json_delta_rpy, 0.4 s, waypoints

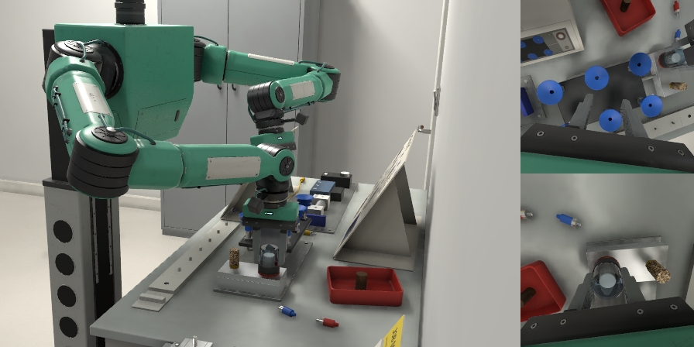R 521 -195 79, 0 0 -100, -98 -20 0, 42. L 464 6 185, 26 -15 -95, -36 -93 5, 44. Base. Camera 936 -1284 575, -36 90 -26, 92 38 3

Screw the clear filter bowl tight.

{"right": {"position": {"x": -0.3, "y": -0.1, "z": 0.0}, "rotation": {"roll": 0.0, "pitch": 0.1, "yaw": 0.0}, "grip": 0.56}, "left": {"position": {"x": 0.3, "y": 0.2, "z": -0.2}}}
